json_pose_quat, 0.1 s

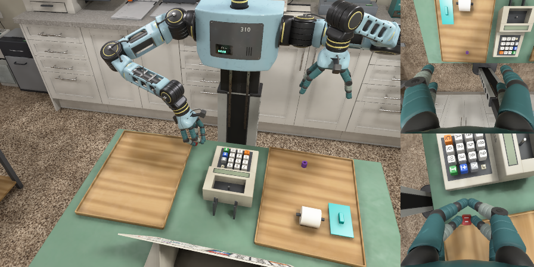R 361 -94 91, 6 41 -91, 99 -15 0, 0, tips 19 -5 131, 19 8 131, -19 14 131, -19 -17 131. L 357 313 371, 0 0 -100, 0 -100 0, 112, tips 19 66 131, 19 -66 131, -19 -66 131, -19 66 131. Base. Camera 1225 159 909, -73 -20 -66, -24 97 -4
{"right": {"position": [0.361, -0.094, 0.091], "rotation": [0.140, -0.741, -0.636, -0.163], "gripper": 0.000, "thumb": [0.019, -0.005, 0.131], "index": [0.019, 0.008, 0.131], "middle": [-0.019, 0.014, 0.131], "ring": [-0.019, -0.017, 0.131]}, "left": {"position": [0.357, 0.313, 0.371], "rotation": [0.000, 1.000, 0.000, -0.001], "gripper": 0.112, "thumb": [0.019, 0.066, 0.131], "index": [0.019, -0.066, 0.131], "middle": [-0.019, -0.066, 0.131], "ring": [-0.019, 0.066, 0.131]}, "base": [0.000, 0.000, 0.000]}

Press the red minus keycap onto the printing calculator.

{"right": {"position": [0.367, -0.076, 0.093], "rotation": [0.157, -0.667, -0.713, -0.146], "thumb": [0.019, -0.002, 0.129], "index": [0.019, 0.003, 0.129], "middle": [-0.019, 0.009, 0.129], "ring": [-0.019, -0.011, 0.129]}, "left": {"rotation": [0.001, 1.000, 0.000, -0.001]}}
